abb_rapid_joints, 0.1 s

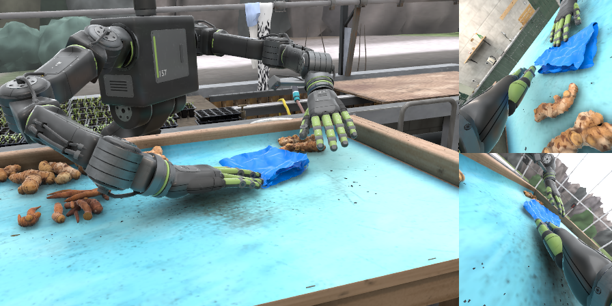R joints 49 68 -55 61 139 -72 -90, 487 -426 856, 15 33 -93, 41 84 36, 29, tips 56 104 74, 27 142 98, 5 154 102, -17 143 100, -40 123 85. L joints 82 0 -86 53 90 -38 -20, 607 -162 908, 19 -16 -97, -37 90 -22, 29, tips 55 -104 75, 27 -143 97, 4 -153 102, -18 -145 98, -40 -123 85. Torso joints 376. Camera 843 -971 1181, -48 82 -31, 87 49 -5
T_ROB_R: MoveAbsJ [49.1,68.1,-54.7,60.8,138.6,-72.5,-90.1], vmax, fine, tool0;
T_ROB_R: g_MoveTo 28.8;
T_ROB_R: Set_thumb [55.8,104.0,74.2];
T_ROB_R: Set_index [26.6,142.0,98.4];
T_ROB_R: Set_middle [4.6,153.6,101.7];
T_ROB_R: Set_ring [-16.8,142.8,100.4];
T_ROB_R: Set_little [-39.7,122.8,85.0];
T_ROB_L: MoveAbsJ [81.6,-0.5,-86.2,53.4,89.7,-38.2,-19.7], vmax, fine, tool0;
T_ROB_L: g_MoveTo 29.3;
T_ROB_L: Set_thumb [55.3,-103.7,74.5];
T_ROB_L: Set_index [27.1,-143.0,96.8];
T_ROB_L: Set_middle [4.0,-153.0,102.2];
T_ROB_L: Set_ring [-17.7,-144.9,97.8];
T_ROB_L: Set_little [-39.8,-122.8,85.2];
Set_torso [376.5];

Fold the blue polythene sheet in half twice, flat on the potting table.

T_ROB_R: MoveAbsJ [49.6,68.2,-54.8,61.0,138.1,-72.6,-89.4], vmax, fine, tool0;
T_ROB_R: g_MoveTo 28.6;
T_ROB_R: Set_thumb [55.8,104.3,74.3];
T_ROB_R: Set_index [26.3,141.9,98.8];
T_ROB_R: Set_middle [4.8,153.7,101.6];
T_ROB_R: Set_ring [-17.0,144.4,97.8];
T_ROB_R: Set_little [-39.7,122.7,85.2];
T_ROB_L: MoveAbsJ [81.8,-0.6,-85.8,52.8,90.4,-39.0,-20.7], vmax, fine, tool0;
T_ROB_L: g_MoveTo 29.4;
T_ROB_L: Set_index [27.4,-143.1,97.1];
T_ROB_L: Set_middle [4.7,-152.6,102.3];
T_ROB_L: Set_ring [-17.8,-144.4,97.9];
T_ROB_L: Set_little [-39.5,-122.0,86.0];
